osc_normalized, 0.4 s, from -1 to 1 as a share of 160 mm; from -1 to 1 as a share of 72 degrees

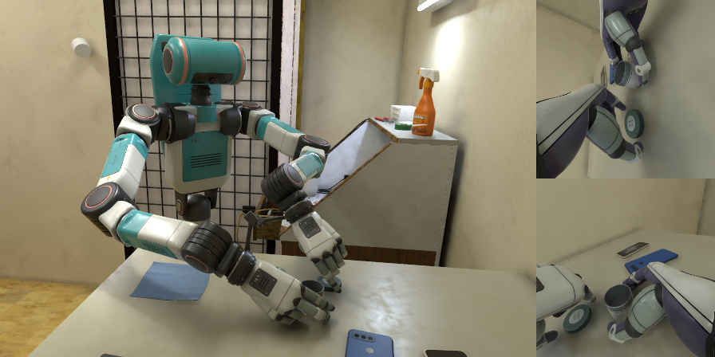R 719 -142 20, 4 78 -62, 100 -5 0, 70, tips 15 5 122, 24 90 123, 6 90 123, -9 32 78, -18 32 71. L 684 -53 20, 19 43 -88, -91 41 0, 40, tips 15 -7 122, 15 -88 122, 6 -36 87, -9 -31 78, -18 -32 70. Camera 1148 -599 426, -75 61 -27, 62 78 2

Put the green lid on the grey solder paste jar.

[-0.023, -0.016, 0.000, 0.000, 0.000, -0.001, -0.51, 0.000, 0.000, 0.000, 0.000, 0.000, 0.000, 0.000, 0.000, 0.000, 0.000, 0.000, 0.000, 0.000, 0.000, 0.000, -0.020, -0.013, 0.002, 0.000, 0.000, -0.004, 0.14, 0.000, 0.000, 0.000, 0.000, 0.000, 0.000, 0.000, 0.000, 0.000, 0.000, 0.000, 0.000, 0.000, 0.000, 0.000]
